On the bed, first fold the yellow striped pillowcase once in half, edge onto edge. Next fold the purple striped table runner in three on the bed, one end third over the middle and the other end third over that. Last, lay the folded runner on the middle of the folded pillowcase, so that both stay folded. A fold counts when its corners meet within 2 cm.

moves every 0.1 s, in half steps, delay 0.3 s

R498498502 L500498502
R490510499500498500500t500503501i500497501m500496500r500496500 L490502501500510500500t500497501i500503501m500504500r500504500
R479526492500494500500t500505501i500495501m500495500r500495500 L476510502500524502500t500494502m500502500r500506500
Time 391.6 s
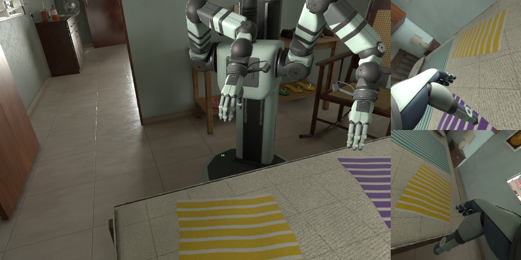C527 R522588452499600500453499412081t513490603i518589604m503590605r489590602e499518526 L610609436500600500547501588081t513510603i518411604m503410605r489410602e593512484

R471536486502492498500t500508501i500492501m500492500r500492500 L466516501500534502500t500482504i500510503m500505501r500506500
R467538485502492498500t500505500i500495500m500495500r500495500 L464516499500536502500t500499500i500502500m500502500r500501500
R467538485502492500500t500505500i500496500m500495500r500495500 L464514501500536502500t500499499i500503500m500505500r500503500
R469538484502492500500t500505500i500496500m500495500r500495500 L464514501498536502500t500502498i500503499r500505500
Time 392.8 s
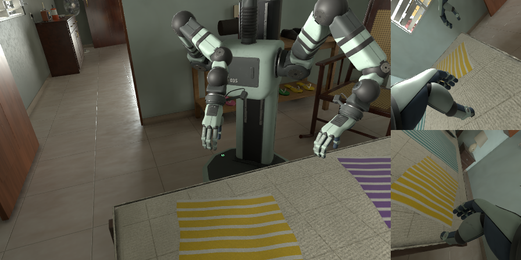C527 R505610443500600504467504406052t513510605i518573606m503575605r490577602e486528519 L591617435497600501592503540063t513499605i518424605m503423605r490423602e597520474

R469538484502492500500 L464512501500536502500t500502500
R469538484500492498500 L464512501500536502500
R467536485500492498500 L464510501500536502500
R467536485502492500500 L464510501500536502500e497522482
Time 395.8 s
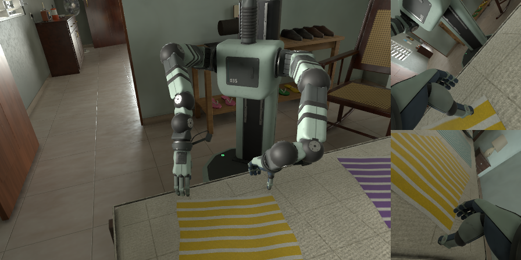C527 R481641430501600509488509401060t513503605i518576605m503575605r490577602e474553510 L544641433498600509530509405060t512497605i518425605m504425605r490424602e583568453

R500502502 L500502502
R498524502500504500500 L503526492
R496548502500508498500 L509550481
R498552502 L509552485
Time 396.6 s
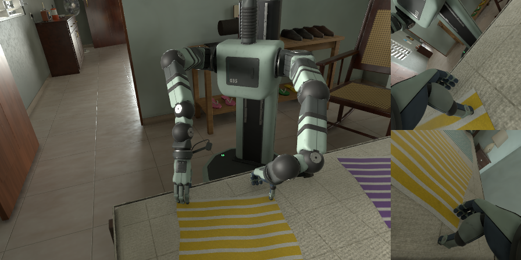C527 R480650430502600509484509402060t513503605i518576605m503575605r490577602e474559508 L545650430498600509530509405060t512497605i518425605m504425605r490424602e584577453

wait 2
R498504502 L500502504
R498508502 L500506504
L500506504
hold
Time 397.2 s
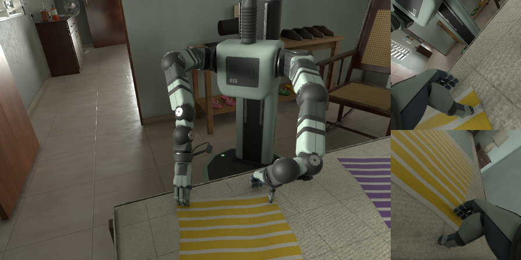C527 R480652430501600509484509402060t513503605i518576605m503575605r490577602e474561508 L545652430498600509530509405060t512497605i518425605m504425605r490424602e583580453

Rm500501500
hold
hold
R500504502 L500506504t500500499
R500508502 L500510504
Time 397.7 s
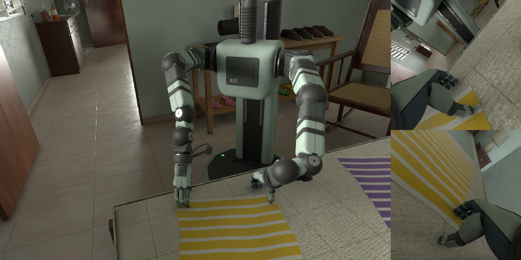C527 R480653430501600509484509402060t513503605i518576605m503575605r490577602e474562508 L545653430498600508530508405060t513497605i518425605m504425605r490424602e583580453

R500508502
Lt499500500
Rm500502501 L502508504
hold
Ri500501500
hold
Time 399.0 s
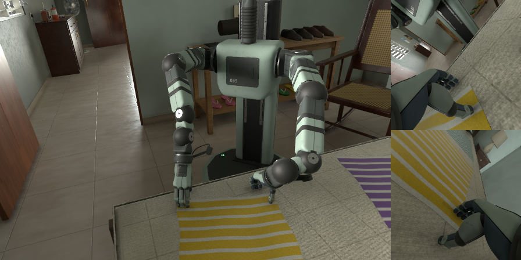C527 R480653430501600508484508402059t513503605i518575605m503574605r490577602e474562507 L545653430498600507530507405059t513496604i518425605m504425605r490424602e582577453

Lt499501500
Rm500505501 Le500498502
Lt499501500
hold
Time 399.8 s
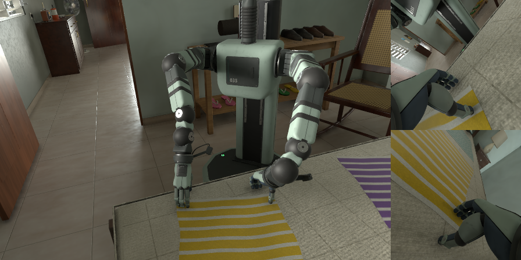C527 R480653430501600508484508402060t513503605i518576605m503575605r490577602e474562507 L545653430498600507530507405060t513497605i518425605m504425605r490424602e582568453

R483506539502488500500i500499501e463492519 L489504569t501493501e510466503
R480506546504488500500m498498501 L486504579t502490501
R480508548504486498500m498494501 L486504581t502488501
R482510548494486498500m498491501 L486504575t503487501
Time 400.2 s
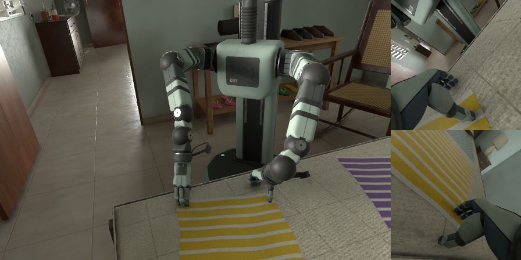C527 R480653431501600507487507401062t513503605i518576604m504579605r490577602e471560509 L544653433498600507530507405067t511505604i518425605m504425605r490424602e582563453

R482514548480488500500m499489500 L486504573t503487501
R485516541472490500500m499488500 L489504561t504487501
R488516531468494499500m499489500 L494504547
R492516525468496499500m499491500 L495504535t504488500
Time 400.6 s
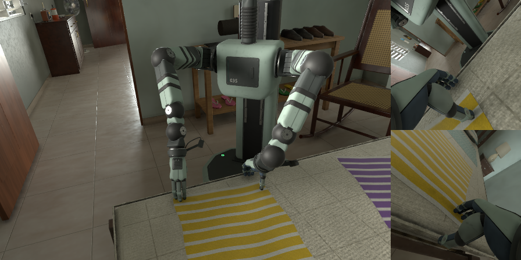C527 R476653441500600504499504400065t513503605i518576606m503585606r490577602e462557515 L541653450498600507530507405065t510502604i518425605m504425605r490424602e584555455

R492516523468496499500m500492500 L495504533502502500500
R494516521470496498500 L495508533494502498500t504489500
R493514519474496498500m500494499 L496510530483500493500
R493512515482498497500 L498512524479500492500
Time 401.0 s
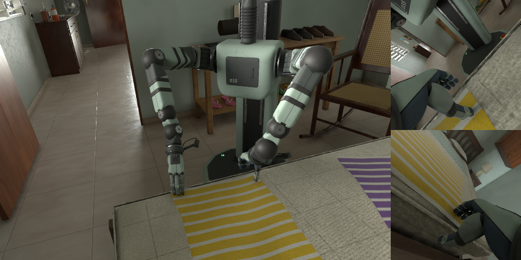C527 R474656446501598481505481402061t513503605i518576606m503576605r490577602e452560522 L539653459498600507530507405061t511498604i518425605m504425605r490424602e584553455

R495510512486498499500 L500512520479500494500t503492501
R495508510488498499500 L499512518479500494500t503493501e481488510
R495508508490500499500 L499512516479500492500t503493501
R497508508490500499500m500496500 L499512516479500492500
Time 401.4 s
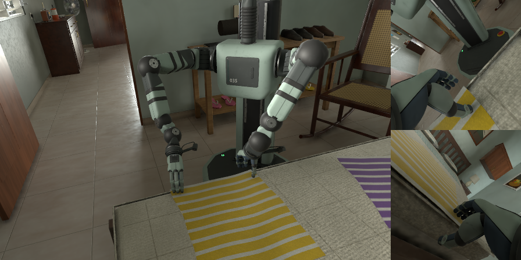C527 R473658448503592462507462408060t513503605i518576606m503574605r490576602e447567526 L537654464501600496529495405058t513495604i518425605m504425605r490424602e580548458

R497508508490500499500 L499510516479500494500
R497508508490498499500 L499510516479500494500
R497506508490498499500m500496500 L499510514479500494500
R497506508490500499500 L499510514479500494500t502491500
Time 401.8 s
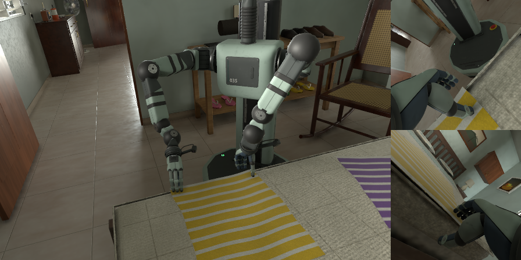C527 R472658449504589455508454411060t513503605i518576606m503574605r490577602e446572527 L537656466506598481529480406060t513498605i518425605m504425605r490424602e575544461

R497508508488500499500 L501510512479500494500
R497508508488498499500 L499510514477500494500t501490500
R497506508490498499500m500497500 L499510514477500494500
R497506508490498499500 L499510512479500492500t501491500
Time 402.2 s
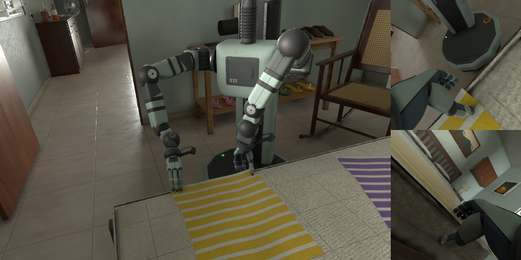C527 R472659450506584447508446416060t513503605i518576606m503575605r490576602e445577528 L537658468511592463527461412060t514498605i518425605m504425605r490424602e568541465

R498506506488500499500 L499510512479500492500e463510519
R498506506488500499500 L499510512479500494500e465514517
R498506506490498499500 L501510510479500494500e462512523
R498504506492498501500 L501506510484500495500t501491500e469510518
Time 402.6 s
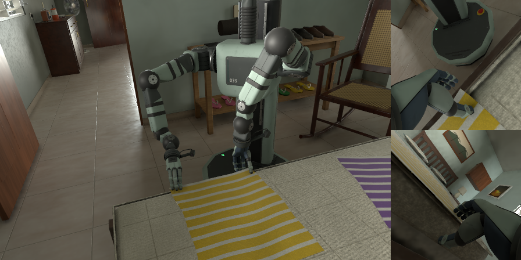C527 R471660451508579440509439421060t513503605i518576606m503575605r490577602e445583529 L536659469516584448525445420059t513497605i518425605m504425605r490424602e559540470

L501504508e487506507
Le496504500
Rm500497500 Lt500492500
Lt500492500
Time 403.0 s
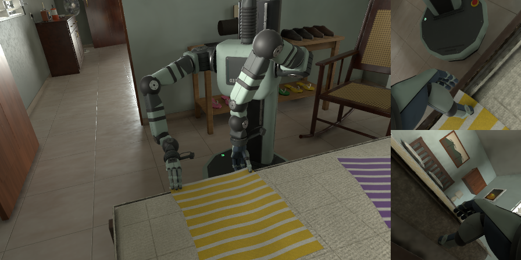C527 R471661452509575434509434426060t513503605i518576605m503576605r490576602e445588530 L536660470520575437522434428060t513497604i518425605m504425605r490424602e552542475

R500502502
R500502506 Lt500493500
R500490506 L500490502
R500474502 L500474502
R498474496494500498500m500498500 L502476502494500498500t500498501
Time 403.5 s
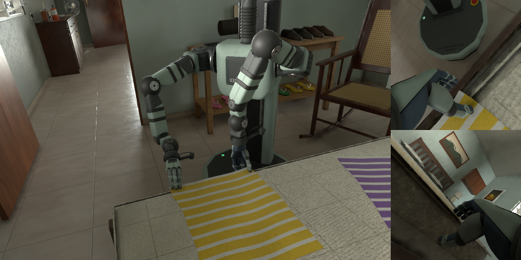C527 R471661452508574433510433427060t513503605i518576606m503576605r490576602e445588530 L536660470520574435522432430059t513496604i518425605m504425605r490424602e551542475

R494492496484500497500m500502500 L502492506486500495500t500505500e479502518
R490508497478502498500m500503500 L501506510479500494500t500506500e469522514
R489510493478502498500m500501500 L499510510477500494500t500503500m500501500r500501500e469530510
R499504482484500497500r500498500 L504506494484500495500t500499500r500502500e489526493
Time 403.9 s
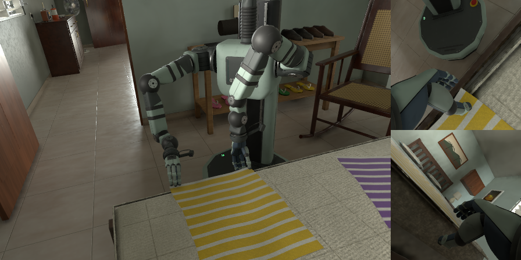C527 R470657452509572431509430429059t513503605i518576606m503573605r490577602e444586531 L536657471521571433521430432053t513491605i518425605m504425605r490424602e552539477

R511500467t500508500i500496500m500497500r500497500 L512502471t500493500i500503500m500502500r500503500e518518471
R515496465t500501500i500499500m500498500r500498500 L515498465t500499500i500501500r500502500e530506468
R510492475t500502500i500499500r500497500 L512494475t500498500i500502500m500502500r500503500
R505488490t500513499i500492500m500495499r500496500 L505490490t500487499i500508500m500506500r500503500
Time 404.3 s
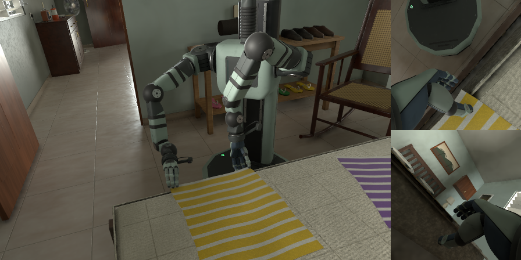C527 R469659449510562422508421439060t513503605i518576606m503574605r490576602e447597531 L537658470524561425518421441056t513494605i518425605m504425605r490425602e547544478

R502490500t500501500i500499500m500498500r500498500 L500490500t500499500i500501500m500502500r500502500
R500494504t500502500i500497500m500495500r500496500 L498492502t500499500i500503500m500504500r500504500
R500494504t500502500i500498500m500499501r500495500 L500494504t500497500i500503500r500506500
R500492504t500510499i500494500m500498500r500494500 L500494504t501484497i500510499m500505499r500506500
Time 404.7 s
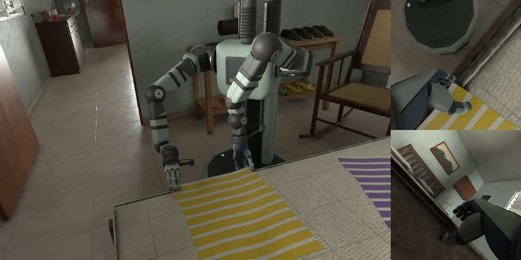C527 R471657444510562422508421439052t513508605i518573606m503572605r490572602e449597529 L539657465524561425518421441049t513489605i518428606m504428605r490428602e551544474

R500492506t500501500i500499500m500498500r500499500 L500494504t499500500i500501500m500502500r500501500
R500492506t500501500i500498500m500495500r500498500 L500492504t499501500i500501500m500504500r500502500
R500492504t500501500i500495500m500495500r500495500 L500492506t499504501i500502500m500505500r500504500
R500492504t500504500m500495500r500495500 L500494506t500498500i500505500r500505500
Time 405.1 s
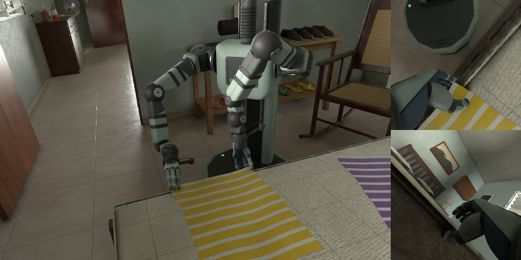C527 R471656445510562422508421439042t513514605i518568606m504568605r490567602e448596529 L538656466524561425518421441037t513482604i517434605m504432605r490433602e551543475

R502492504t500504500i500494500m500495500r500495500 L500494504t500497500i500505500m500505500r500505500
R502492504t500504500i500494500m500495500r500495500 L500492504t500496500i500505500m500505500r500505500
R500492504t500504500i500494500m500495500r500495500 L500492504t500496500i500505500m500505500r500505500
R500492504t500504500i500494500m500495500r500495500 L500494502t500496500i500505500m500505500r500505500
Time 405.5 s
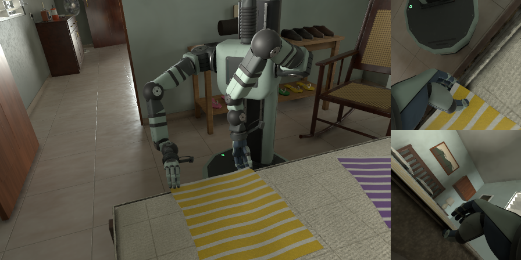C527 R470655446510562422508421439033t513517604i518562606m504562605r490562602e447594529 L538654467524561425518421441031t512482604i518438605m504438605r490438602e551542475

R502492502t500504500i500495500m500495500r500495500 L500494502t500498500i500501500m500501500r500505500
R502492502t500504500i500495500m500495500r500495500 L502494500t501487496i500507498m500504499r500506500
R502492500t500504500i500496500m500495500r500495500 L502492500t500499500i500502500m500502500r500501500
R502494502t500504500i500493500m500495500r500495500 Lt500498500i500504500m500504500r500503500
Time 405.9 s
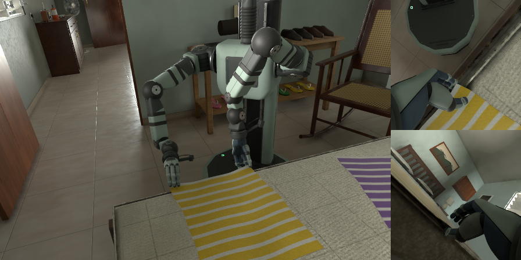C527 R470654446510562422508421439023t513521605i518556606m504557605r490557602e447593530 L538653467524561425518421441022t513478605i517443605m504443605r490443602e552541476

R502494504t500505500i500493500m500495500r500495500 L500494504t499501502i500502501m500504501r500505500
Rt500505500i500493500m500495500r500495500 Lt500498501i500504500m500504500
Rt500505500i500492499m500495500r500495500 Lt500496500i500505500m500505500r500505500
Rt500505500i500492498m500494500r500494500 Lt500495500i500505500m500505500r500505500
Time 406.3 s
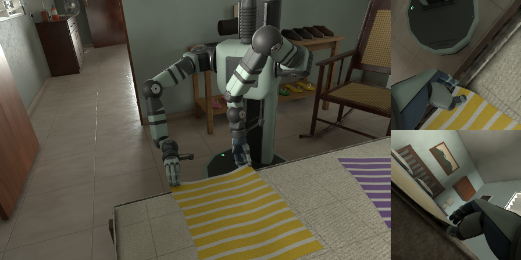C527 R471652446510562422508421439012t513526605i518549606m504550605r490550602e446592530 L538652467524561425518421441014t513473604i517447605m504447605r490448602e552540476

Rt499505500m500494500r500494500 Lt500495500i500505500m500505500r500505500
Rt499506500m500494500r500494500 Lt500495500i500505500m500505500r500505500
Rm500494499r500495499 Lt500495500i500505500m500505500r500506500
R504486496506500502500t502520492i498488495m500494496 L502488496506500504500t500494500i500506499m500505500r500506500
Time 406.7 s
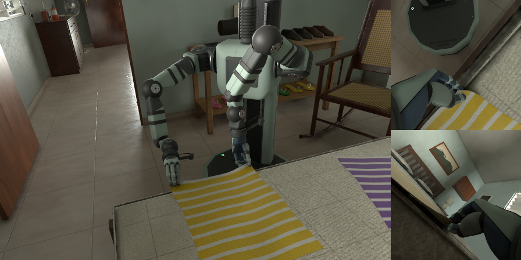C527 R471652446510562422508421439001t513530605i518543606m504545606r490545603e446591530 L538651468524561425518421441006t513470604i517452605m504452605r490453602e552539476

R505468490516500503500t504535482i497480490m501489494 L503470488516500505500t500492499i500507498m500506499
R507458487522500504500t506543472i496474485m502487492 L507460483521500506500t501485495i499509497m500504498
R507456487522500504500e490420499 L507458483523500508500t503469486i498518492m501509495
R505468492516498503500i496478486e490446503 L503470488517500507500t505457474i497526486m501513492
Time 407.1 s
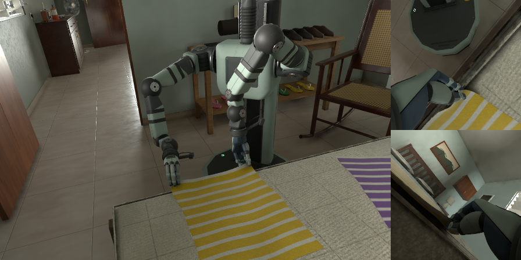C527 R471650446510564424508423436000t512532606i518540605m503540605r489539602e446589529 L537650467523564427519423439000t513469606i518455606m504457606r489460603e554538476

Rt507540474e498478500 Lt506457471i497526485
R500498502502500500500 Lt506458472
Lr502507496
L502498502
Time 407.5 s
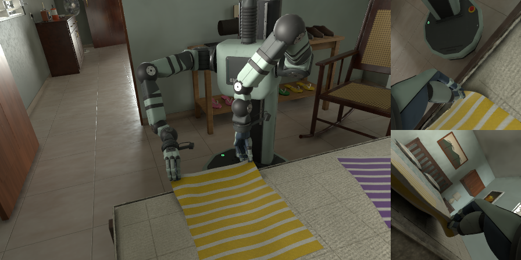C527 R472643444508574433510433427000t512534604i518538604m503539605r489541603e444574529 L538643464519574436522433429000t513465605i518458606m505459605r489460603e567532471

hold
hold
R502498500
hold
